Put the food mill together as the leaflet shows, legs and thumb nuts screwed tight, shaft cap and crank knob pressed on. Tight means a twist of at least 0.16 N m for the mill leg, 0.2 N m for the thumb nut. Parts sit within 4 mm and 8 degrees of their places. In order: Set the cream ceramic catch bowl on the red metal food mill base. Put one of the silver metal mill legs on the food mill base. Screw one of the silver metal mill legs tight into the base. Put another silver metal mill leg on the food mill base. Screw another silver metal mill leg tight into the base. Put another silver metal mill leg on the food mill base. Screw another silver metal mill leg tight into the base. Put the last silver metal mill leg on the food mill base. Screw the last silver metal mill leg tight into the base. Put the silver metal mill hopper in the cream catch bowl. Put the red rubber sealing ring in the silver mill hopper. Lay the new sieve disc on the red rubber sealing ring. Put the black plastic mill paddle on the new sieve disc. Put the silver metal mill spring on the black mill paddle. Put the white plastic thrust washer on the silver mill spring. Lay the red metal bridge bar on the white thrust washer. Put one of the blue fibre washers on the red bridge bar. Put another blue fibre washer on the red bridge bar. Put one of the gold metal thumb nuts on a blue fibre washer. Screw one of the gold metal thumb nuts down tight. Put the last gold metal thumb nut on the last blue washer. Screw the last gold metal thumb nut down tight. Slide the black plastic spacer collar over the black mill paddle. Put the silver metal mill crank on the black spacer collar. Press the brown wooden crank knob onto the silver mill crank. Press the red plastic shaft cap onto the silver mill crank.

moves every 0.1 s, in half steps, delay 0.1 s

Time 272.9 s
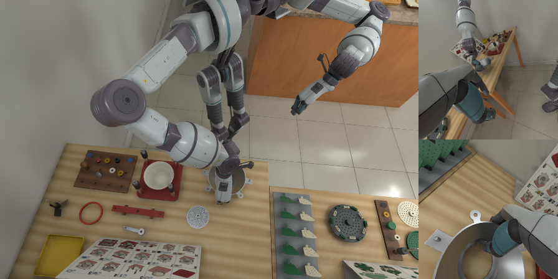C560 R527773336505596527480528406007t522544653i534572654m509571655e445635352 L611723417498600500579501561023t521472653i522412654m509446593e701679522

Rt500505500i500496500m500495500
Rt500505500i500495500m500495500
Rt500505500i500495500m500500499
Rt500501499i500497500m500499499
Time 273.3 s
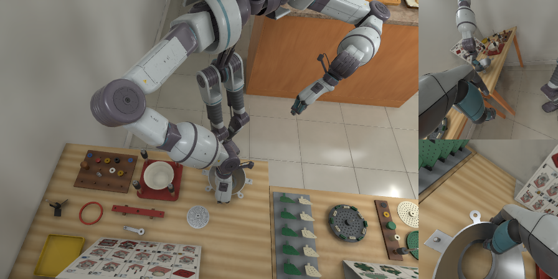C560 R527773336505596527481528406000t522548654i534568655m509568655e445635352 L611723417498600500579501561023t521472653i522412654m509446593e701679522

R501502503t501509496i499497498m500494497
Rt502517493i498494497m499490496
R500502500i498494497
hold
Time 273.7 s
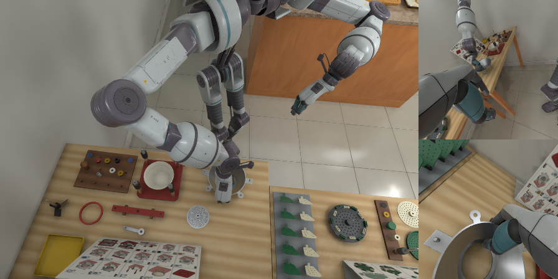C560 R527773336505596527481528406000t521550653i533566654m509567654e445635352 L611723417498600500579501561023t521472653i522412654m509446593e701679522

R500502500t502519493i499493497m499491495
Rt503520492m499490495
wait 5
R500502500
hold
hold
Rt503523491i498491497m500489495
hold
hold
hold
R502494501
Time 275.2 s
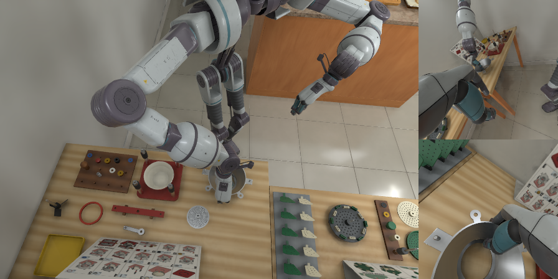C560 R527773336505596527480527406000t522550653i534566654m509567654e445635352 L611723417498600500579501561023t521472653i522412654m509446593e701679522

R502482501
R501468498
R501458498
R498452499
